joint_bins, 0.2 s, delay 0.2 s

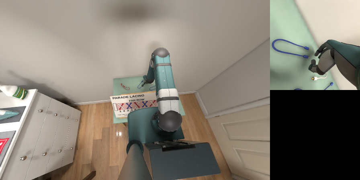R joints 3 71 103 -32 -23, 579 -28 32, 4 -23 -97, 97 25 -2, 8, tips 18 30 107, 18 64 108, 6 44 75. Torso joints 833. Base. Head -6 63. Camera 3 167 965, 45 -4 -89, -10 -100 0

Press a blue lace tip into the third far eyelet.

128 128 127 128 128 23 128 128 128 128 128 128 128 128 128 128 128 128 128 128 128
